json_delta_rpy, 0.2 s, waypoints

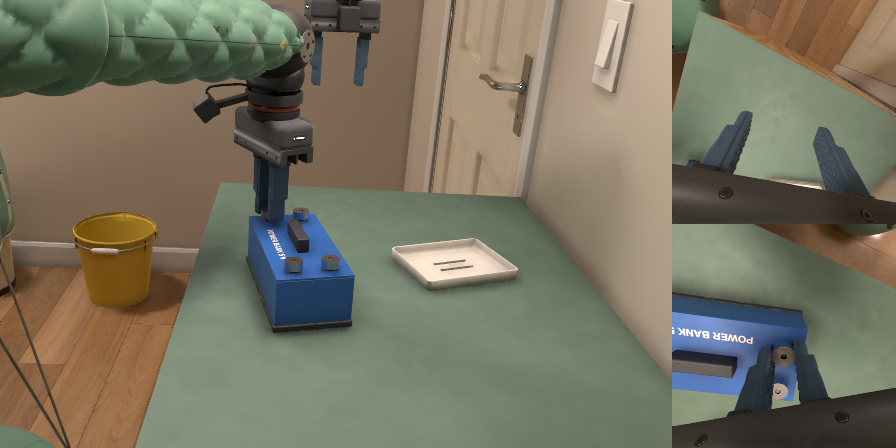R 611 -265 85, -1 1 -100, -53 85 1, 20. L 716 19 203, -1 0 -100, 98 20 -1, 60. Camera 598 -1126 416, 11 92 -38, 99 -9 7

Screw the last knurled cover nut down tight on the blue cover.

{"right": {"position": {"x": 0.1, "y": -0.3, "z": -1.1}, "rotation": {"roll": 0.1, "pitch": 0.1, "yaw": -3.3}, "grip": 0.13}, "left": {"position": {"x": -0.1, "y": -0.1, "z": -0.1}}}
